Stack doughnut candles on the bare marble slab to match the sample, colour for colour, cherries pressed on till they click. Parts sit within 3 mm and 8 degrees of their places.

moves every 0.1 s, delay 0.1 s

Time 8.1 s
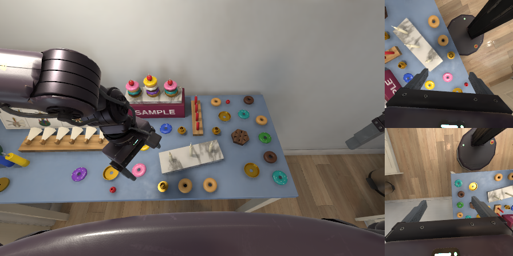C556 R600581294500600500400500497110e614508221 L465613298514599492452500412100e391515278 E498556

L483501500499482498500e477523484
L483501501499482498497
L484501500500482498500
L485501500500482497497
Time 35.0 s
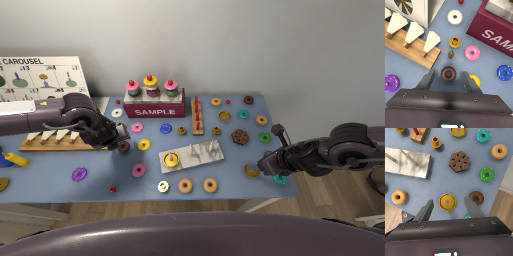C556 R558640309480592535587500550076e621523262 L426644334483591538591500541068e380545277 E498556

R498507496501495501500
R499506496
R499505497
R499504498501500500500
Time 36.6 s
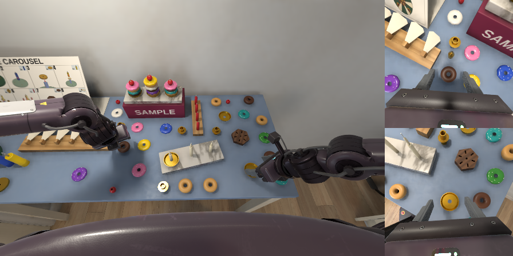C556 R557645307476591535583500556076e623527262 L426644334483591538591500541068e380545277 E498556

R500505498
R500509499
R501512500
R501514500
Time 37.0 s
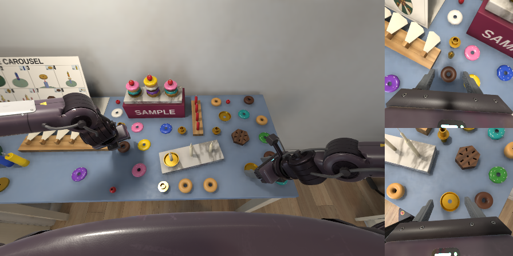C556 R557648307476591535583500556076e624531263 L426644334483591538591500541068e380545277 E498556

R500515499
R501515499
R501513498
R500509498
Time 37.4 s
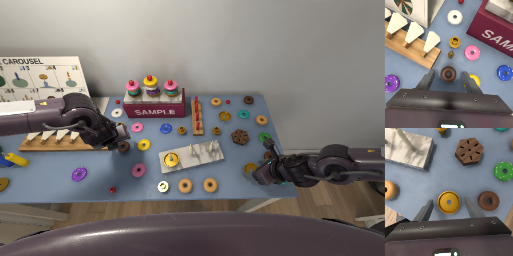C556 R557655307476591535583500556076e625538264 L426644334483591538591500541068e380545277 E498556

R499506499
R499503500
hold
hold
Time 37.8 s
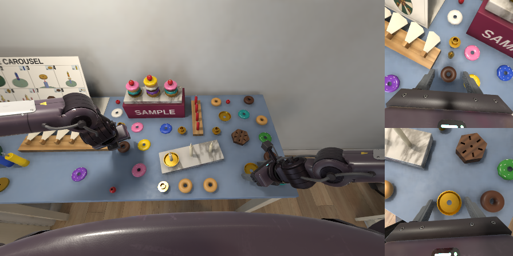C556 R557658307476591535583500556076e625540266 L426644334483591538591500541068e380545277 E498556

R500500498500500500496
hold
hold
hold
hold
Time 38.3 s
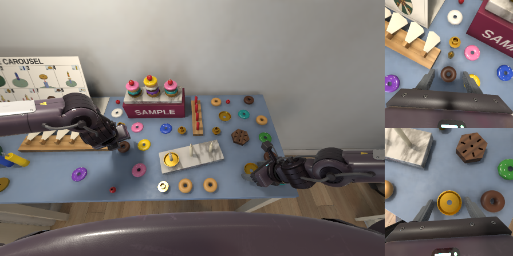C556 R557658307476591535583500556076e625540266 L426644334483591538591500541068e380545277 E498556

R500499499500500500496
hold
R500499499500500500496
hold
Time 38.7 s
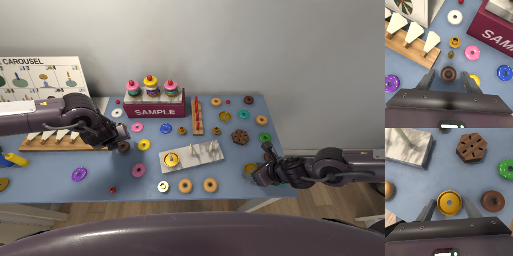C556 R557658307476591535583500556068e625540266 L426644334483591538591500541068e380545277 E498556

R501499499500500500496
hold
R500499499500500500496
hold
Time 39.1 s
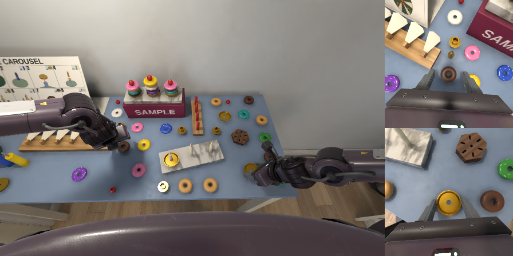C556 R557658307476591535583500556060e625540266 L426644334483591538591500541068e380545277 E498556

hold
hold
R500500498500500500496
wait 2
R500497499
R501494499
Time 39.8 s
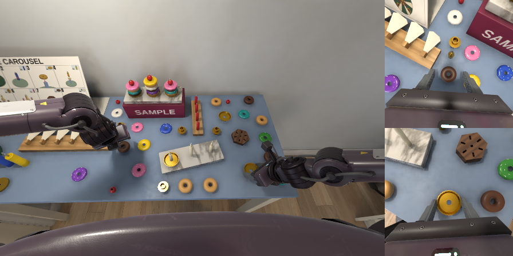C556 R557658307476591535583500556058e625540266 L426644334483591538591500541068e380545277 E498556

R500489499e500492496
R500484499e500488495
R499479501500501500500
R498474504500502500500
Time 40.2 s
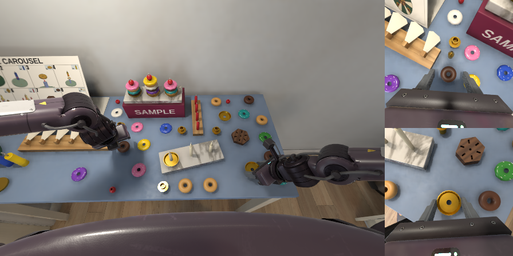C556 R557653307476591535583500556058e625537263 L426644333483591538591500541068e380545277 E498556

R494471507500503500500
R490468511500504500500
R488471513500504500500
R489476514501504500500
